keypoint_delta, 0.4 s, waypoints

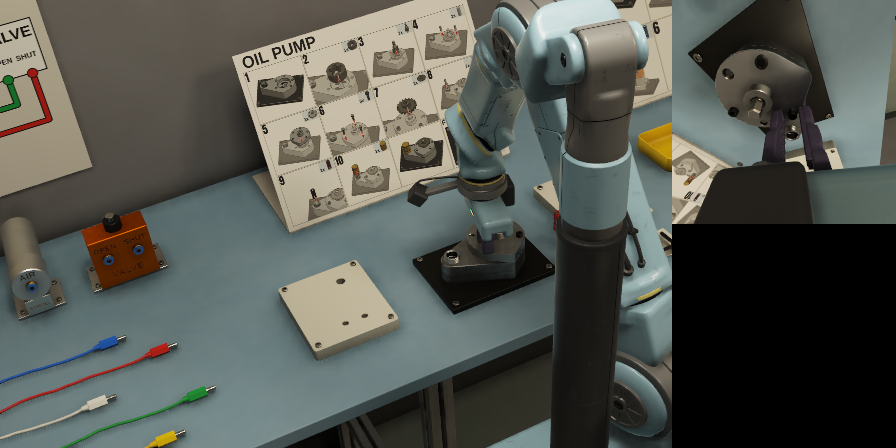R 110 898 1085, 0 100 0, 16 0 -99, 16. Camera 972, -7 61 79, 99 12 0

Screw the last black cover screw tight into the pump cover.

R494500496475500480526500517
